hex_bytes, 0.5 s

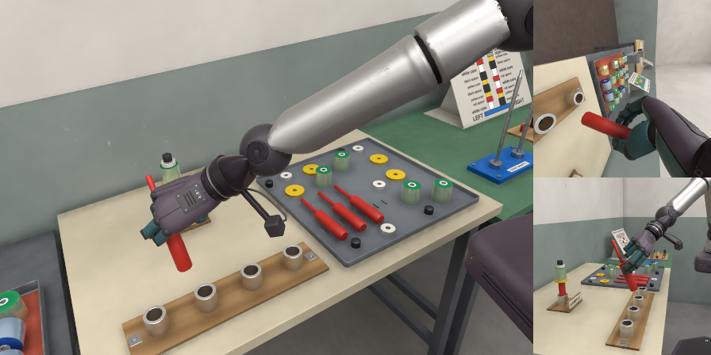R -196 423 522, -46 72 52, -76 -2 -65, 22, tips 15 28 124, 24 65 125, 7 65 125, -10 43 56, -22 42 51. Base. Camera 628, -4 53 84, 100 7 0

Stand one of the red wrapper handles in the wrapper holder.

937A5893480469C7CEECE800800800800800800800800800800800800800800800800800800
